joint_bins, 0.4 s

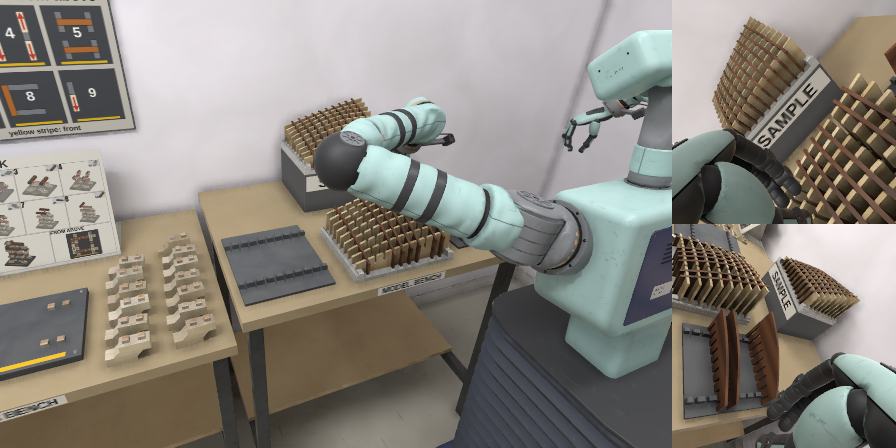R joints 27 97 10 124 134 -85 30, 393 -290 269, -1 0 -100, 77 64 0, 13, tips 13 26 105, 18 52 106, 3 52 106. L joints 99 86 -74 129 99 -87 96, 468 226 223, 1 0 -100, -100 0 -1, 12, tips 13 -27 105, 18 -51 105, 3 -52 105. Torso joints 229. Base. Camera -328 748 658, 77 -36 -52, -40 -92 4

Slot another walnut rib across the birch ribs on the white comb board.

127 128 129 128 128 128 128 42 128 128 128 128 128 128 128 128 128 134 87 121 111 118 114 158 38 128 128 128 128 128 128 128 128 128 128 128 128 128
